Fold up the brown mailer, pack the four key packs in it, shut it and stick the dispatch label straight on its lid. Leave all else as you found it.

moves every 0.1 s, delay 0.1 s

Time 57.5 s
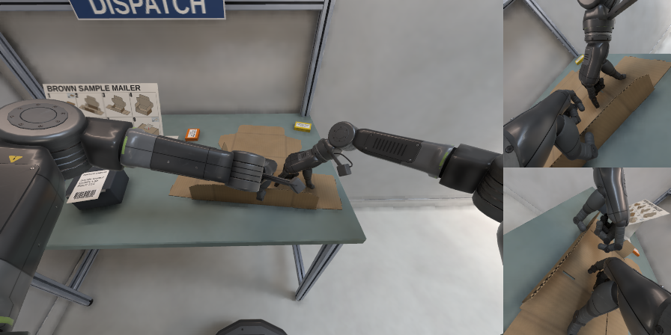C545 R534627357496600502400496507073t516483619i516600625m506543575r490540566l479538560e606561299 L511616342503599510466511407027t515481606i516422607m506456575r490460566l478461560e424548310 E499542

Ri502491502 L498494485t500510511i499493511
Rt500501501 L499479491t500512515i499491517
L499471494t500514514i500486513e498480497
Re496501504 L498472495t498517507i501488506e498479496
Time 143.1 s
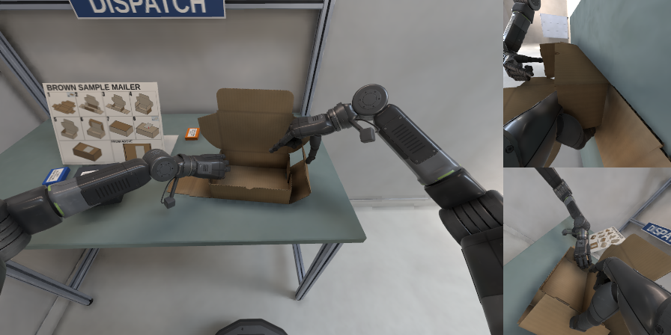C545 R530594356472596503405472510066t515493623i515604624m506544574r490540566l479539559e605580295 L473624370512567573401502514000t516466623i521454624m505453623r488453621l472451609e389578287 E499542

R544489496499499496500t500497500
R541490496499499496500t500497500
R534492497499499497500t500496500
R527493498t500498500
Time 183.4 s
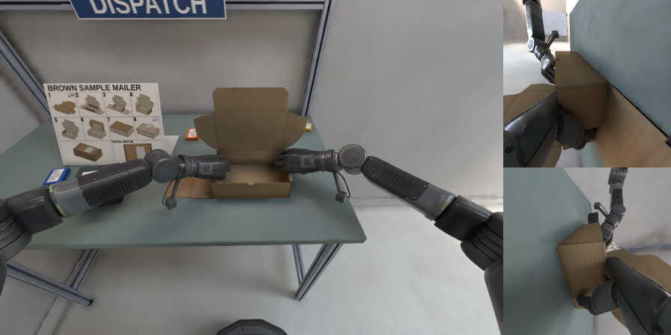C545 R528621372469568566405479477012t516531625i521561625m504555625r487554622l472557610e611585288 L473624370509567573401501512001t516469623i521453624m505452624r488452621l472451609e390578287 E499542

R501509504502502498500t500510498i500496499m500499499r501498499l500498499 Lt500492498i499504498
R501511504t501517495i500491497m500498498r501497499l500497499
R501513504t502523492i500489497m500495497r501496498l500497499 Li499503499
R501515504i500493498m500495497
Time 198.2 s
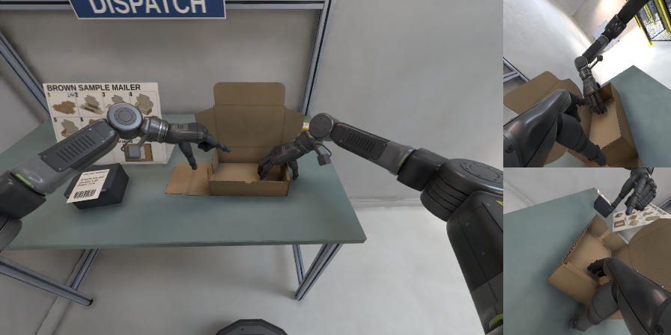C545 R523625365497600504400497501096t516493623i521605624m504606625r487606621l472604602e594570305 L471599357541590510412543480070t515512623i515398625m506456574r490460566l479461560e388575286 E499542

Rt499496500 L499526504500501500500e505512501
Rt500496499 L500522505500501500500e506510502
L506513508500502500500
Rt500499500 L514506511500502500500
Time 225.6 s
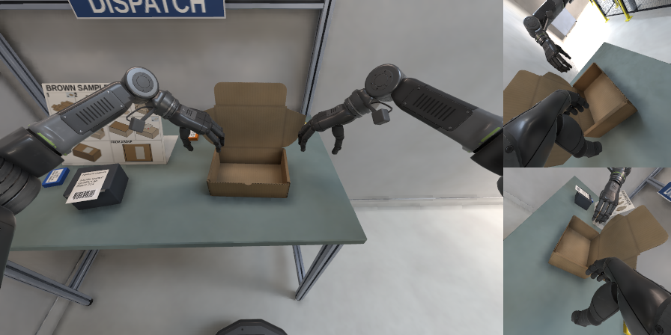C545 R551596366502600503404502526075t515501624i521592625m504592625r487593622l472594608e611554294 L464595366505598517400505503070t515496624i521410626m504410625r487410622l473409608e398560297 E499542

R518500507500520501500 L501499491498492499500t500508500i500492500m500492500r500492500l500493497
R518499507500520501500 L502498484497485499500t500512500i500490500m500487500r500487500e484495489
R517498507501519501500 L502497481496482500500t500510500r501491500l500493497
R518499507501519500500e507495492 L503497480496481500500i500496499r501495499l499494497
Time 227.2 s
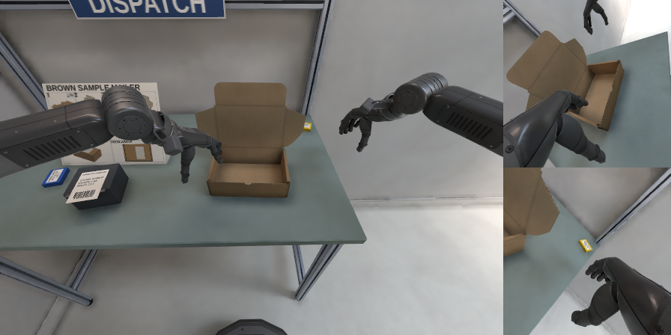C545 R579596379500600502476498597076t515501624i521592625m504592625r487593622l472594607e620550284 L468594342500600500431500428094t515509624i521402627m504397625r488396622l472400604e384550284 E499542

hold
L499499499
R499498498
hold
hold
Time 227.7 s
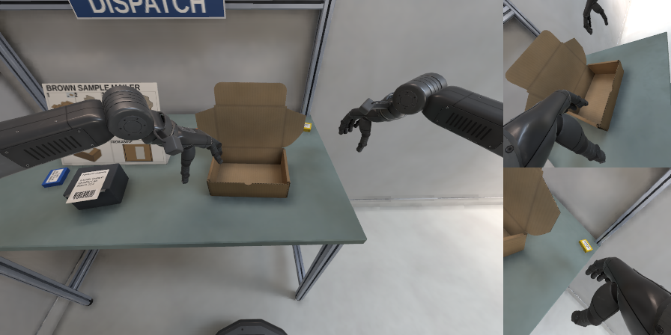C545 R579596379500600502475498597076t515501624i521592625m504592625r487593622l472594607e620550284 L468594342500600500431500428094t515509624i521402627m504397625r488396622l472400604e384550284 E499542

hold
B503500502
B512500509
B525501519
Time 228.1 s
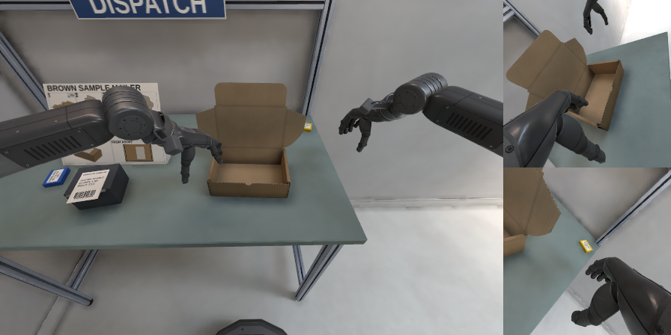C545 R579596379500600503475497597076t515501624i521592625m504592625r487593622l472594607e620550284 L468594343500600500431500428094t515509624i521402627m504397625r488396622l472400604e384550285 E499542

B537502528
B547502535
B552502538
B553502539
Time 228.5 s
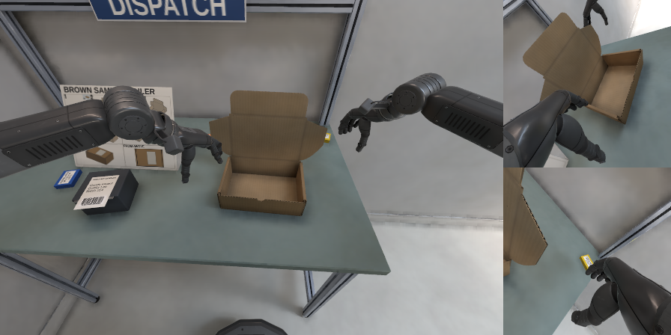C545 R579596379500600502475498597076t515501624i521592625m504592625r487593622l472594607e620550284 L468594343500600500431500428094t515509624i521402627m504397625r488396622l472400604e384550284 E499542

B550502537
B543502533
B532502524
B520501515
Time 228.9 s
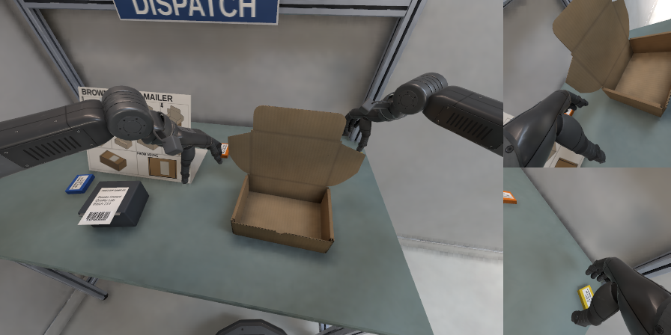C545 R579597378500600502475498597076t515501624i521592625m504592625r487593622l472594607e621550279 L468594342500600499431500428094t515509624i521402627m504397625r488396622l472400604e384550282 E499542

R499496495
hold
hold
hold
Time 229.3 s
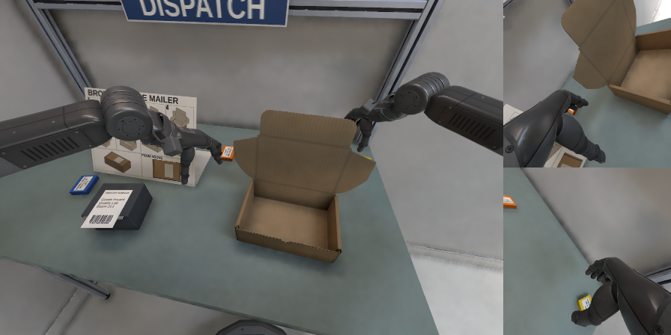C545 R579595378500600503475497597076t515501624i521592625m504592625r487593622l472594607e621550284 L468593342500600500431500428094t515509624i521402627m504397625r488396622l472400604e383550284 E499542

hold
hold
hold
hold
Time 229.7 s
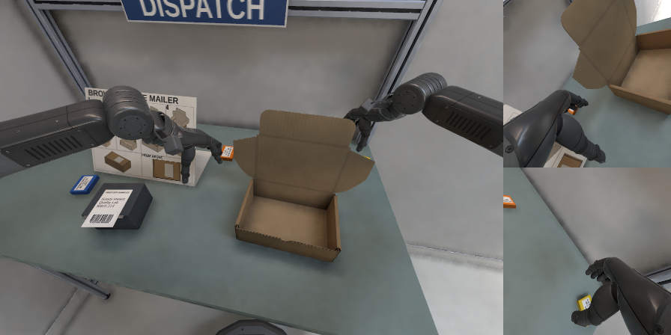C545 R579596379500600502475498597076t515501624i521592625m504592625r487593622l472594607e620550284 L468594342500600500431500428094t515509624i521402627m504397625r488396622l472400604e384550284 E499542

hold
hold
hold
R498503500e499521503 L500503500e501522503
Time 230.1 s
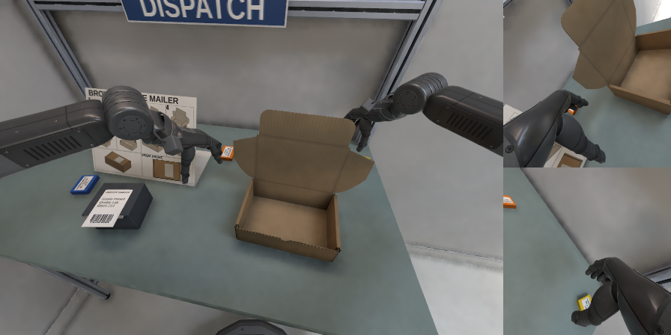C545 R579596379500600502475498597076t515501624i521592625m504592625r487593622l472594607e620550284 L468594343500600500431500428094t515509624i521402627m504397625r488396622l472400604e384550284 E499542

R498508500e498549505 L500508499e504550507
R500512499e494563507 L499512499e507563507
R501507499e490556507 L499507499e511555506
R501499498e491535504 Le510534504
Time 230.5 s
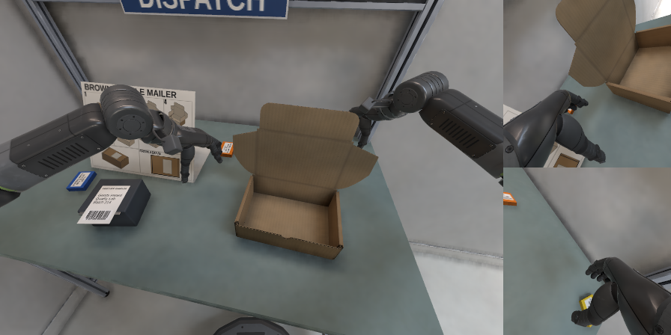C546 R579596378500600502475498597076t515501624i521592625m504592625r487593622l472594607e619563284 L468594341500600500431500428094t515509624i521402627m504397625r488396622l472400604e385563285 E499542

Re495514502
R500497498
hold
hold
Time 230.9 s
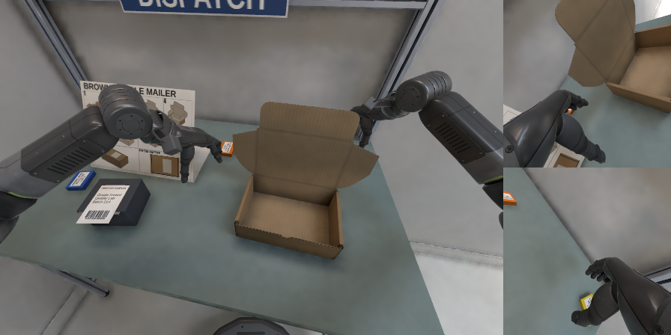C546 R579596377500600502475498597076t515501624i521592625m504592625r487593622l472594607e617572285 L468593341500600500431500428094t515509624i521402627m504397625r488396622l472400604e388572286 E499542

L501501510500497501500
R500499500500501500500 L503503520501493501500
R506501502500507500500 L505505529501490502500
R512504505500513500500 L505506535501489502500
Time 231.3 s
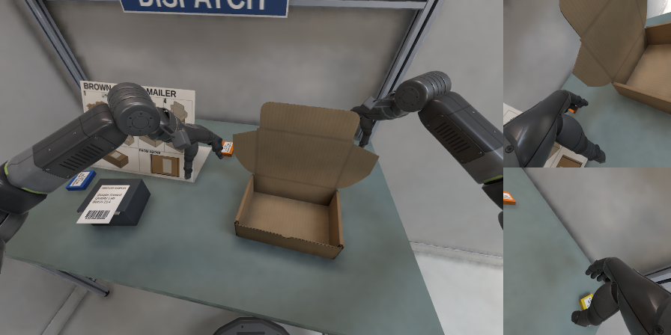C546 R579596378500600502477498597076t515501624i521592625m504592625r487593622l472594607e617571285 L469595347499600500436500423094t515509624i521402627m504397625r488396622l472400604e390572288 E499542

R515506506500516500500 L506506541502487502500
R515506506499517500500 L507508546502485503500
R515505505499517500500 L508508547502484503500
R514505506500517500500 L507508547502484503500
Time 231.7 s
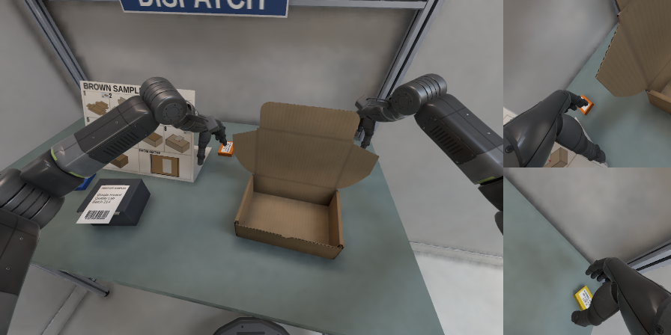C546 R586599380500600501500499600076t515501624i521592625m504592625r487593622l472594607e616572286 L471598365495600501452498412094t515509624i521402627m504397625r488396622l472400604e400572296 E499542

R514505506500517500500 L507508546503485503500
R514505505500517500500 L507507544503486503500
R515505505500517500500 L506507540502487503500
R514505506499516499500 L505505534502488502500
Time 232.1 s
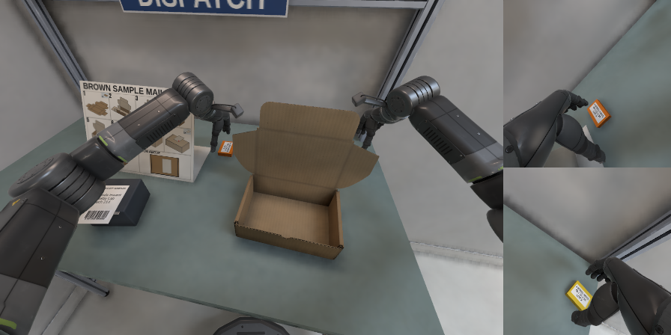C546 R592601383500600501525499597076t515501624i521592625m504592625r487593622l472594607e614573287 L474602385491600501472498404094t515509624i521402627m504397625r488396622l472400604e416570304 E499542

R513505506499516499500 L503503526502491502500
R511504505500514500500 L501502519502494501500
R507501502500509500500 L500500510502497501500
hold
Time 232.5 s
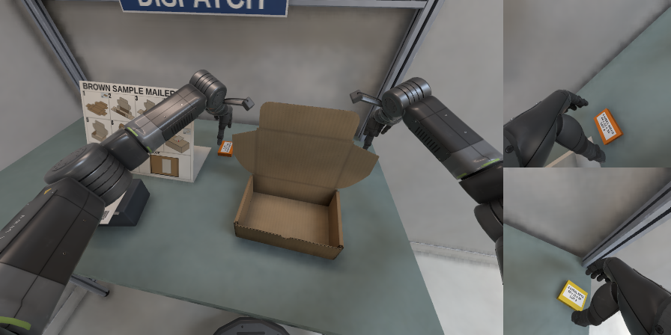C546 R598604386500600500546500589076t515501624i521592625m504592625r487593622l472594607e611573290 L475604395488599501484499401094t515509624i521402627m504397625r488396622l472400604e428568308 E499542

R499498498
hold
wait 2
L499499499
R499498500
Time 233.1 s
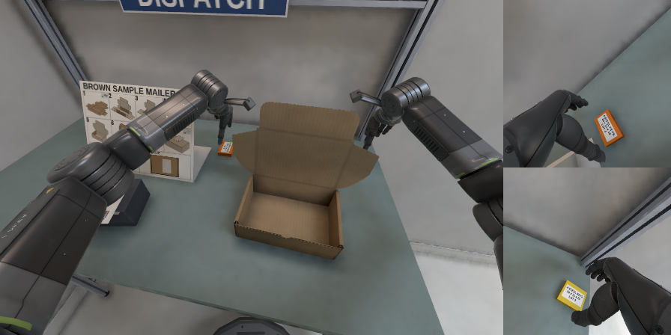C546 R598604386500600500547500588076t515501624i521592625m504592625r487593622l472594607e611573290 L475604395487599502484500401094t515509624i521402627m504397625r488396622l472400604e429568308 E499542

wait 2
R499499499
hold
R499504499 L499504499
R498514499 L499514499
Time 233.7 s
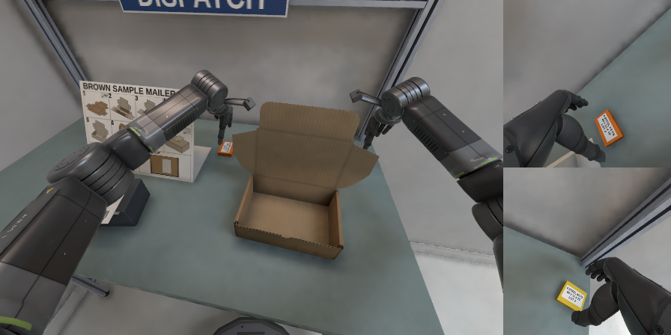C546 R598604386500600500547500588076t515501624i521592625m504592625r487593622l472594607e611573290 L475604395488599502484500401094t515509624i521402627m504397625r488396622l472400604e429568308 E499542

R497523499 L500524498e500509499
R497529499 L500529498500499499500
R497528499 L500529498
R497523499501501500500e499507498 L499523499
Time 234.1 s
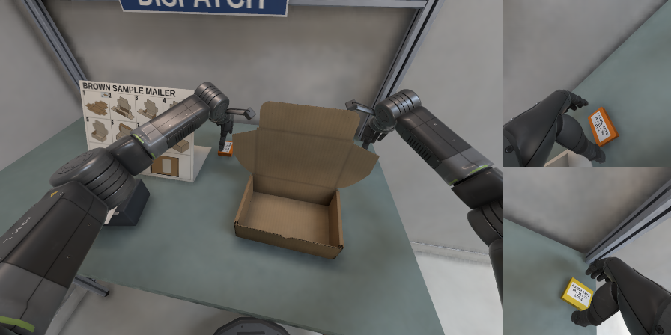C546 R597613386500600500547500588076t515501624i521592625m504592625r487593622l472594607e610577290 L476612395488599502484500401094t515509624i521402627m504397625r488396622l472400604e429571308 E499542

R498514499 L500515499
R499508498 L499509499
R499503499 L499504498
R499500499
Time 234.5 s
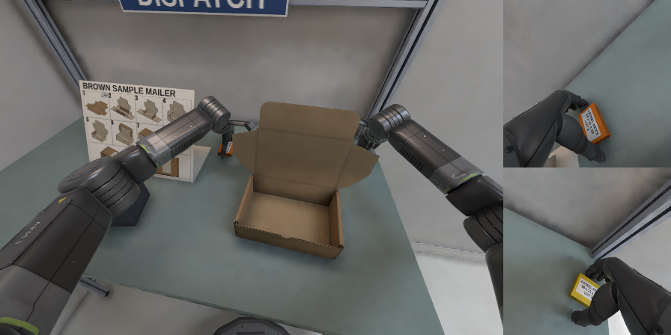C546 R597621386500600500547500588076t515501624i521592625m504592625r487593622l472594607e610579289 L476620395488599502485500401094t515509624i521402627m504397625r488396622l472400604e430575307 E499542

hold
Rt500504500i500497500m500497500r500497500l500493502 Lt500496500i500497499m500504500r500502500l500503501
Rt500507500i500494500m500495500r500495500l500491502 Lt500494500i500499499m500506500r500504500l500505502
Rm500495500r500495500l500492501 Lt500494500i500499499m500506500r500504500l500505502
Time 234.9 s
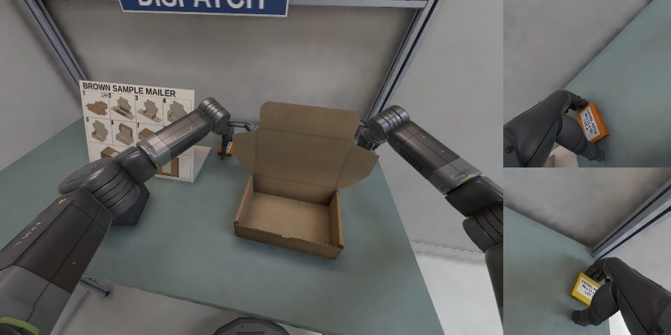C546 R597621386500600500547500588072t515503624i521590625m504591625r487591622l472589609e610579289 L476621395488599502485500401090t515506624i521402627m504399625r488398622l473403606e429576307 E499542

Rt500506500i500494500m500495500r500495500l500495500 Lt500494500m500506500r500504500l499506502
Rt500505500i500495500m500495500r500495500l500496500 Lt500494500i500496498m500506500r500504500l499506501
Rt500505500i500495500m500495500r500495500l500495500 Lt500494500m500506500r500504500l499504500
Rt500505500i500499500m500495500r500495500l500495500 Lt500494500i500491497m500505500r500504500l499500499
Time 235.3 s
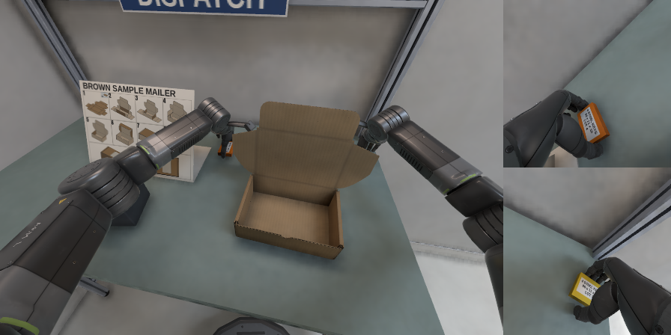C546 R597621386500600500547500588058t515511624i521583625m504584625r487585622l472582609e610579289 L476621395488599502485500401077t515498624i521405627m504408625r488403622l473416610e429576307 E499542

Rt500504500i500501500m500495500r500495500l500496500 Lt500494500m500505500r500505500l499498498
Rt500504500i500501500m500495500r500495500l500495500 Lt500494500m500505500r500505500
Rt500504500m500501500r500495500l500495500 Lt500492500i500499499m500502500r500502500l499491497
Ri500497500m500499500r500499500l500502500 Lt501483500i500504501m500504500
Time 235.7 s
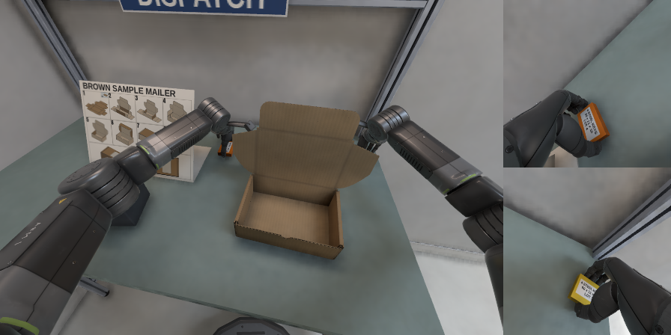C546 R597621386500600500547500588051t515515624i521583625m504580626r487579622l472575609e610579289 L476621395488599502485500401074t515494624i521401626m504411625r488409622l473415609e429576307 E499542

Rt500512499i500493500m500496499r500499500 Lt501476498i500508501m500507499
Rt501520496i500489499m500493498r500497499 Lm500509499
Rt501522496i500490499 Li500505501m500512499r500504500l500501500
Rt501523495i500488498m500491498l500499500 Lt500479498
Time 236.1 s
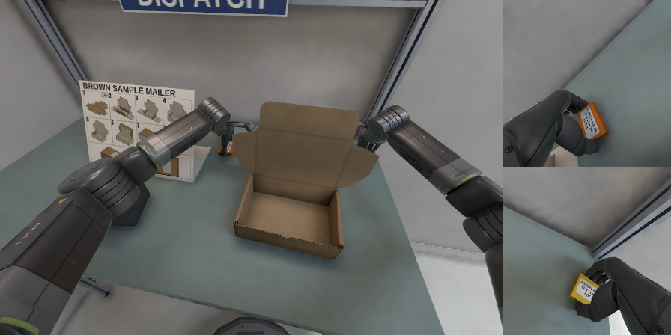C546 R597621386500600500547500588047t516517624i521580625m504579625r487579621l473578609e610579289 L476621395488599502485500401068t516491625i520406627m504409625r488408622l472407608e429576307 E499542

Rr501496500l500497500 Lr500504500
Lr500504500
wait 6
Lt499478497r500504500
hold
hold
R499494499
R499488499
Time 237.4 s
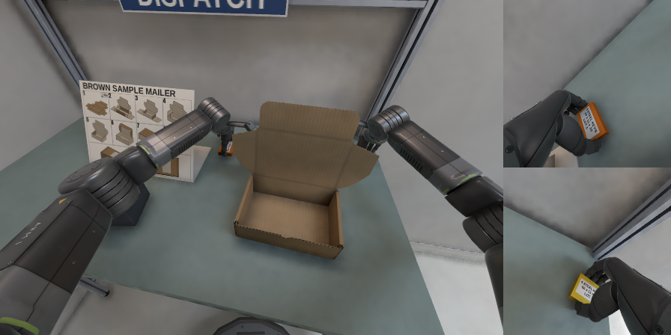C546 R597621386500600500547500588046t516517624i521579625m504579625r488579622l473575609e610579289 L476621395488599502485500401068t516491624i520407628m504409625r487409621l472408608e429576307 E499542

R499480499
R499474498500499500500
R500465495500497500500
R501459489500494499500
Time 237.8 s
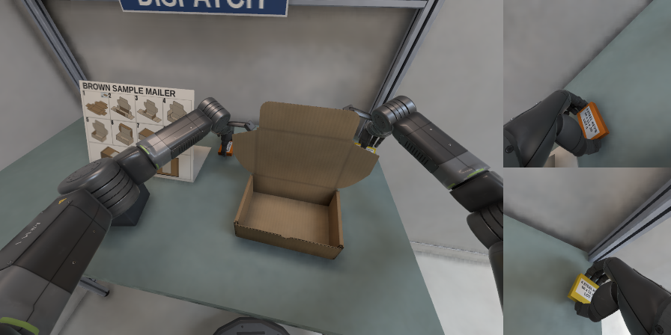C546 R597613386500600500546500589046t516517624i521579625m504579625r488579622l473575609e611577289 L476621395488599502485500401068t516491624i520407628m504409625r487409621l472408608e429576307 E499542

R504460476500493499500 Lt498479497
R507464463500492500500
R510469454500491500500t499523495i499489499m501492499
R510472451499491500500e530485461
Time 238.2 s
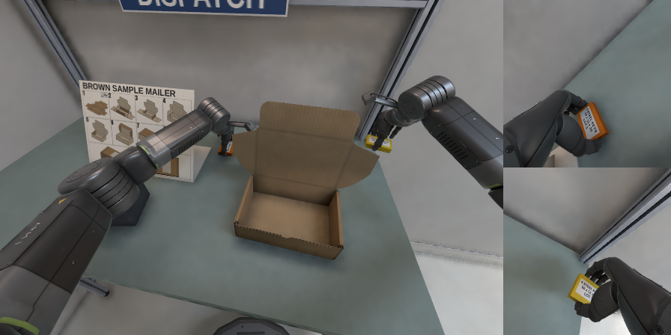C546 R599598375500600501537499593046t516517624i521579625m504579625r488579622l473575609e618572283 L476621395488599502485500401068t515491624i520407628m504409625r487409621l472408608e429576307 E499542

R508474449499491501500
R506475450499491501500
R500480452499489500500
R493486456499486500500
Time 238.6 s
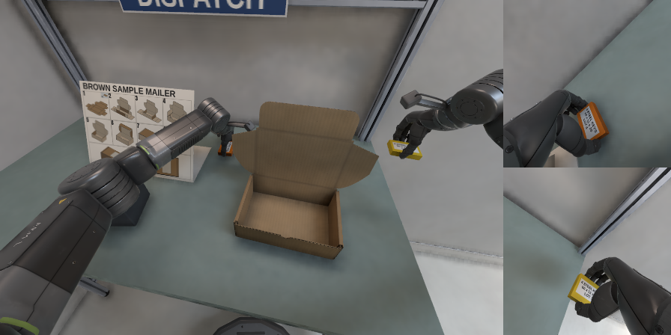C546 R603587352500600501522499598047t515517624i521579625m504579626r488579622l473575609e632564261 L475621395488599502485500401068t515491624i520407628m504409625r487409621l472408608e429576307 E499542

R486492459499483500500
R481496463499482500500
R478499465500481501500
R476500465500480501500
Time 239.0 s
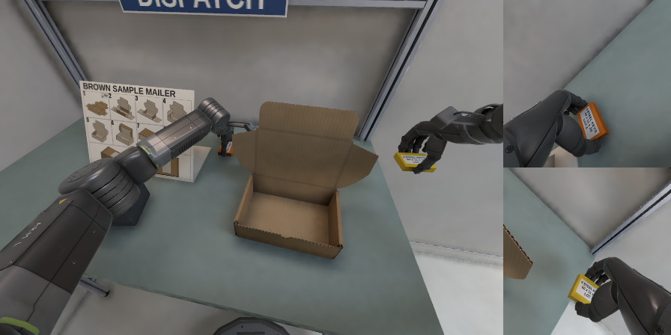C546 R597585338501600500500500600047t515517624i521579625m504579626r488579622l473575609e636560250 L476621395488599502485500401068t515491624i520407628m504409625r487409621l472408608e429576307 E499542

R475501465499480500500
R475501466499480500500
R475501467500481501500
R475501467500481501500
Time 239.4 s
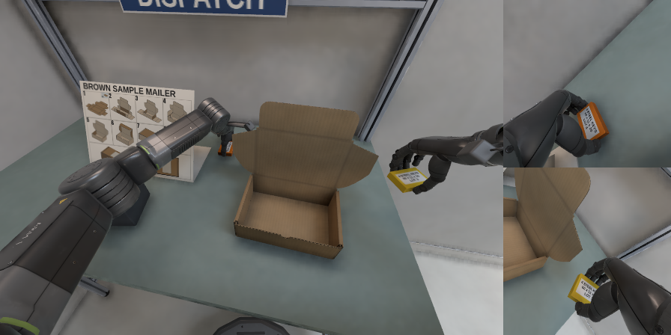C546 R587586324501600500471500596047t515517624i521579625m504579626r488579622l473575609e638554238 L476621396488599502485500401068t515491624i520407628m504409625r487409621l472408608e429576307 E499542

R473501470499481501500
R471502475499481500500
R468503483500480500500
R466504489500480501500
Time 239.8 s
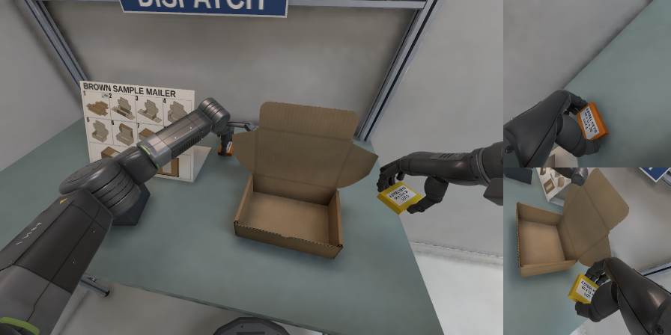C546 R576588312501600500446500584047t515517624i521579625m504579626r488579622l473575609e638550232 L476621396488599502485500401068t515491624i520407628m504409625r487409621l472408608e429576308 E499542

R463506495500480501500
R461507500500481500500
R459507504500481500500
R459506505500481500500e488524549
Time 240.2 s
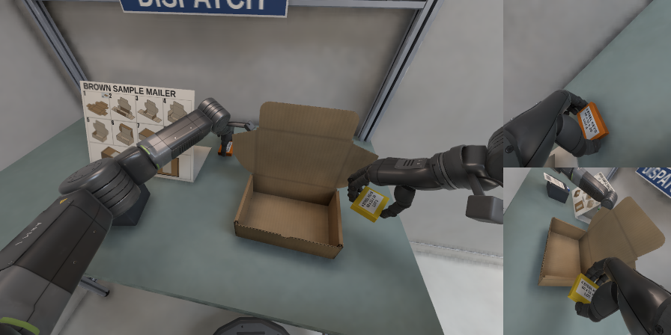C546 R561591311500600500424500565047t515517624i521579625m504579626r488579622l473575609e637557244 L476621396488599502485500401068t515491624i520407628m504409625r487409621l472408608e429576307 E499542

R460506504500481500500 Lt498478498i500503500m501511499r501505500
R460507503500481500500
R463510503500481500500
R467514503501482500500
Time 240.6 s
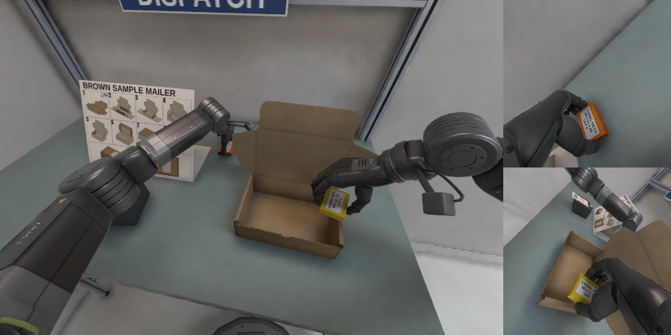C546 R544594312500600500409500541047t515517624i521579625m504579626r488579622l473575609e631567264 L476621395488599502485500401068t514491624i520407628m504410625r488410621l472408608e429576307 E499542

R472524503501486500500
R478533502500492500500
R487538500500496500500
R495537499
